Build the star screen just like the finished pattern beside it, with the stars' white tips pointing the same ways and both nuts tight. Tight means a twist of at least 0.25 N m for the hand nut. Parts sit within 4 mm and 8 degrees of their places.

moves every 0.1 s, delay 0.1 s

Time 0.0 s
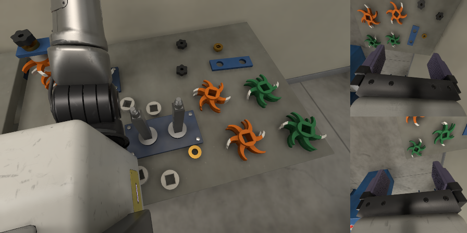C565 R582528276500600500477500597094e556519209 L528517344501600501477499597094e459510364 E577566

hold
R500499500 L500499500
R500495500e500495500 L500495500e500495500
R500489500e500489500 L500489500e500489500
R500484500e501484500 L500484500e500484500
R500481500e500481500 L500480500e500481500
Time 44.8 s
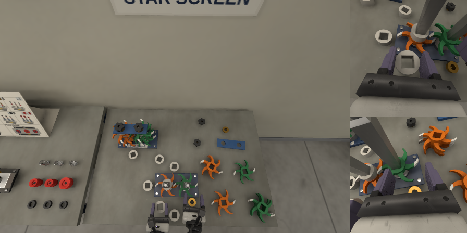C566 R522701237504545589600499495067e592648192 L481703227503547588600499497051e406647182 E500566

R530501516500484500500e543478525 L525457520501503500500e506504507
R526500524500484500500 L524458520501503500500e509505509
R523500533500484500500 L524459519501503500500e512506507
R519500538500484500500 L525459518500503499500e515507506
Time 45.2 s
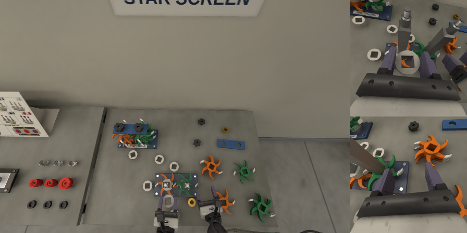C566 R535701245482545587598499520067e611639202 L492684236507546588600499493051e408649184 E500566

R517500541500484500500 L525458518500503499500e519508507
R517500542500484500500 L524458519500503500500e522508509
R516501539500485500500 L526467519501503500500
R514501534500486500500 L527478520501503500500
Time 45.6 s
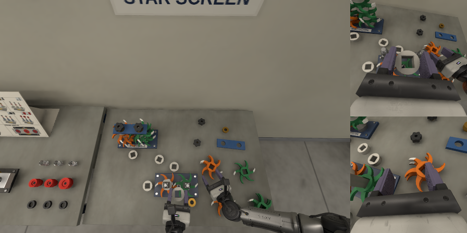C566 R542701263462545581590499543067e622629215 L503666244511546588599498488051e416652188 E500566

R510501526500489500500 L522492517500502500500
R506500518500493500500 L515504511
R503501508 L507506505500501500500
R501500502500499500500
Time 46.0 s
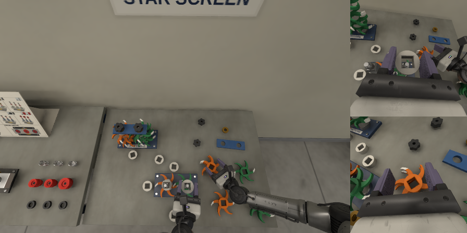C566 R546702273451545574583499556067e625624222 L511663250513546588599499486051e426654192 E500566

R499500500
hold
hold
hold
R500503500 L500511500
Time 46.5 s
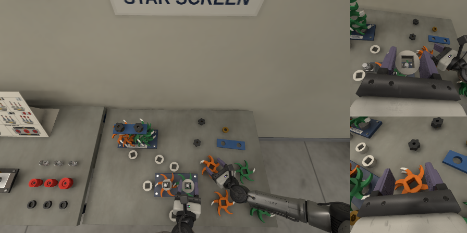C566 R546702274450545574583499556067e626624222 L512664251514546588599499485051e426655193 E500566

R501507500 L500522501
R501510499 L500525501
R501512499 L500525500
R501514500 L500529500
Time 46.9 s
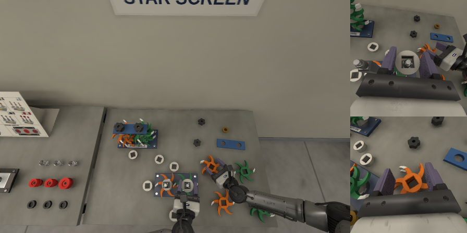C566 R547705273450545574583499556067e624625222 L512672251514546588599499485051e426655193 E500566

R500514501 L499533500
R500512500 L499539500
R500511499 L498543500e504501507
R499508500 L498541500e505501508
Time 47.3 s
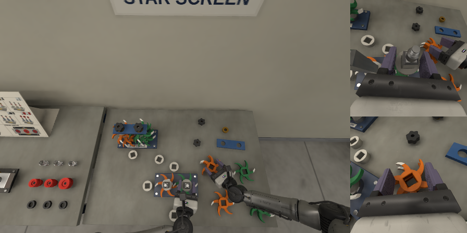C566 R547711273450545574583499556067e621628223 L512688251514546588599498485051e426655194 E500566

R499505501 L498535500e507502506
R500503500 L498526500
L498517500
L498508500
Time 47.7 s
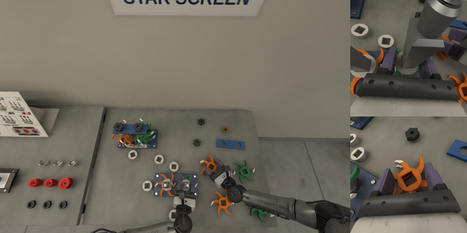C566 R547713273450545574583499556067e620630223 L512702251514546588599498485051e429655197 E500566

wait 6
L499500500500500500500
hold
R499500500
hold
hold
hold
hold
hold
R499500500500501500477 L500500500500500500516
hold
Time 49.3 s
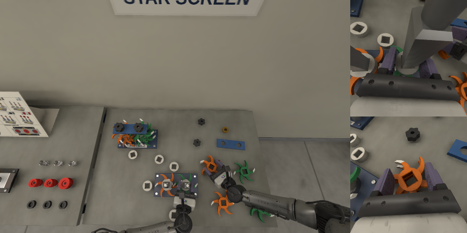C566 R547713273450545574583499556067e620630223 L512703251514546588599498485051e429655197 E500566

hold
hold
hold
hold
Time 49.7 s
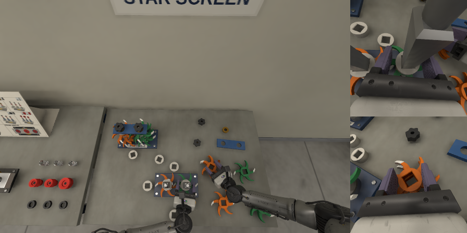C566 R546713274451545575583499555051e620630223 L512703251514546588599498485067e429655197 E500566

R501499499 L499499497
R505493493500500500492 L498494487
R508484487 L494490476500499501500
R504470487500504500500 L484488467
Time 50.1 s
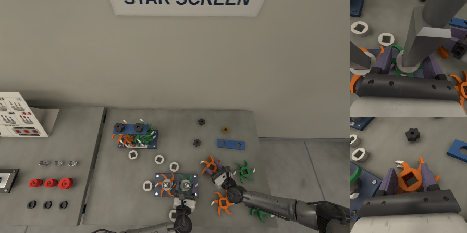C566 R547712272451545575583499555051e621629222 L511702249514546588599498485067e429655196 E500566

R495458491500508500500 L472489467500499500500
R486454494500511500500 L458496477500498500500
R484454497501513500500e504496496 L449505487500497500500
R484455497501514500500 L446508495500497500500
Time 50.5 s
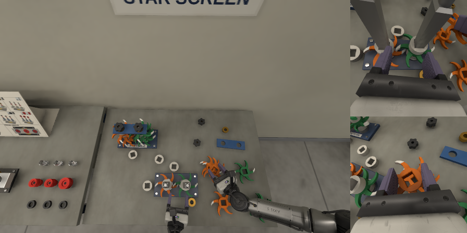C566 R546695268459546579589499546051e627623217 L500698236512547588599499487067e417652187 E500566

R482454496500514500500 L446508501501497500500
R479456494500515501500 L448507509501497500500e462486508
R477459494501516500500 L450508517500497500500e465486513
R472464493501516500500 L455507528500497500500e471488516
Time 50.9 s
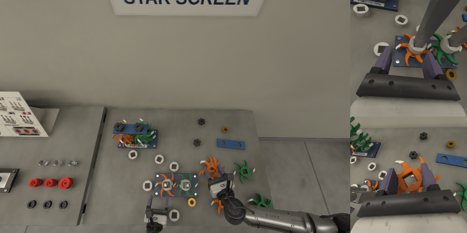C566 R538675266477546586597499526051e625626215 L476701236508546588600498491067e399645188 E500566

R468469492501517500500 L461506535500497500500
R465477491500517500500 L467505542500497500500
R461484489500517500500 L470504545500497500500
R458491488501517500500e431534489 L472504547500497501500
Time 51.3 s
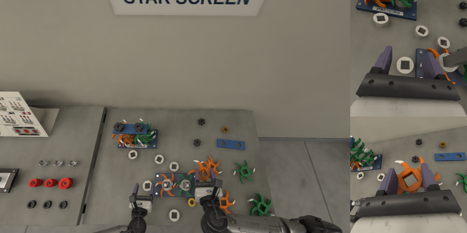C566 R525661262500546589600499501051e607642211 L458704250505546589600498496067e388641195 E500566

R455498486501516500500e428527478 L473504546
R455502486500514500500e426520459 L474504547500498500500
R456505486500514501500e426511449 L474505545499497500500
R459506487500513500500e433502460 L475504544499497500500
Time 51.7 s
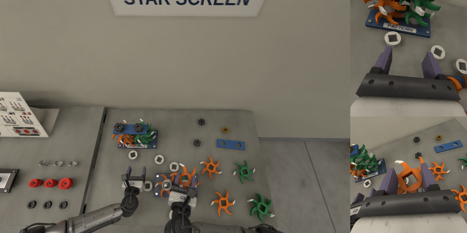C566 R505660256522545587597499477051e575654200 L446706271501546589600499499067e384639205 E500566

R463506489500511500500e442496471 L477503541500498500500
R472504492500508500500e457494477 L483502531
R482503493500505500500e472495486 L490502518500499500500
R492502496 L496501508
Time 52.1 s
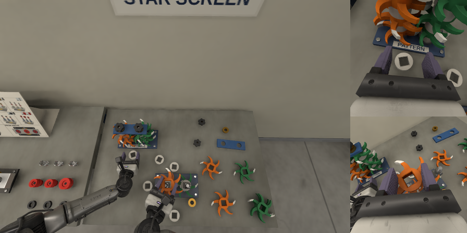C566 R489662252536545581592499460051e549654185 L436708289498546589600499502067e383637213 E500566

hold
hold
hold
R500511501500501500500 L500503500
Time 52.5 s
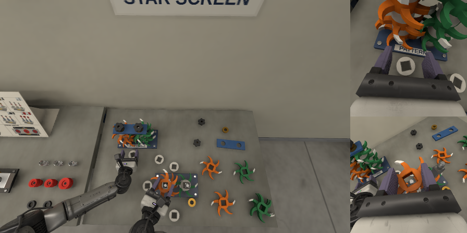C566 R487663251538545581591499458051e546653184 L435708291498546589600499503067e383637214 E500566

R501521501500502500500 L501507501
R501525501 L502510501
R500526500 L501513501
R500529500 L500514501
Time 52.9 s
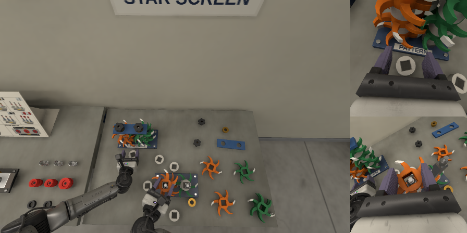C566 R487670251539545580590499457051e546653184 L435711291498546589600499503067e384638215 E500566

R499533500 L500513500
R499539500 L500512499
R499542500 L500510500
R499541500 L500508500
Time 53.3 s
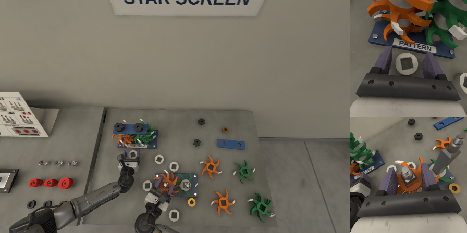C566 R487685251540545580590498457051e546654186 L435716291498546589600499503067e388640215 E500566

R499535500 L499505500
R499525500 L499503500
R499516500
R499508499
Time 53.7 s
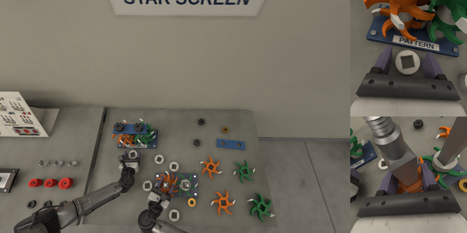C566 R487700251539545580590498457051e544654189 L435719291498546589600499503067e389641215 E500566

hold
hold
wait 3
L498499499
hold
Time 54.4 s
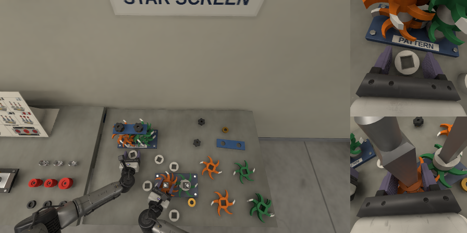C566 R487702251539545580590499457051e543654189 L435719291498546589600499503067e389641215 E500566

L499500500
hold
hold
R499500500500500500500
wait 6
L499500500
R499500500500500500516 L499500500500500500477
hold
